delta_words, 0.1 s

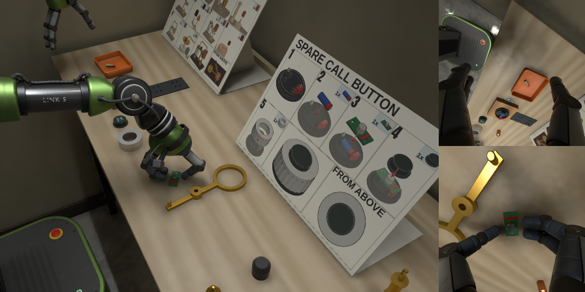R -102 677 618, 0 100 -1, -99 0 15, 32, tips 0 -25 129, 12 24 130, -12 24 131. L -438 565 1092, 0 100 0, 60 0 80, 126, tips 0 75 145, 12 -74 147, -12 -74 147. Base. Camera 683, 0 68 73, 100 0 0

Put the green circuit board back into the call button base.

R left 1 down 4 tipaway 0 close 1t500500500i500500500m500499500 L right 0t500499500i500501500m500500500 B500500500
